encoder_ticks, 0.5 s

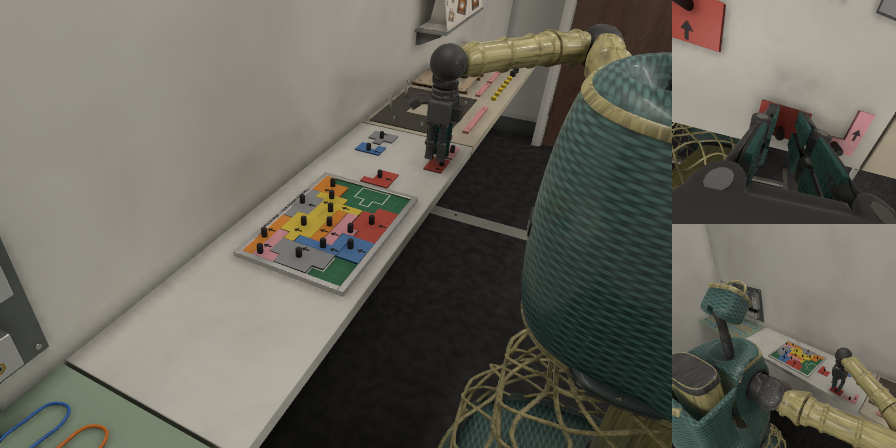R joints 132 90 51 139 93 92 -123, 446 -399 42, 0 0 -100, -12 -99 0, 24. Torso joints 504. Camera 242 836 657, 30 -76 -57, -93 -37 1
3547,3067,2634,3635,3102,3094,644,24,504

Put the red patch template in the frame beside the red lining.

3537,3067,2623,3635,3086,3080,642,24,504
